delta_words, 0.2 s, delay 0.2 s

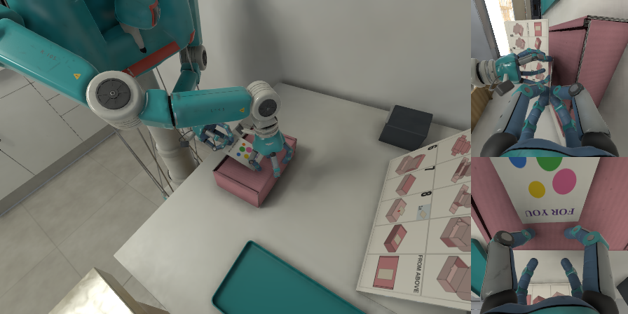R 49 514 398, 11 99 -7, 98 -10 19, 61, tips 0 -38 123, 38 0 123, 0 37 123, -37 0 123. L -71 491 474, 81 26 -52, -54 68 -50, 1, tips 0 7 119, 6 0 119, 0 -7 119, -7 0 119. Base. Camera 605, -8 76 64, 99 11 0

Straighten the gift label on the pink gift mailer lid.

R down 1 tipaway 0 open 1t500500500i499500499m500499500r500500500 L right 4 up 6 near 2 close 1t500489493i480500484m500521484r521499483
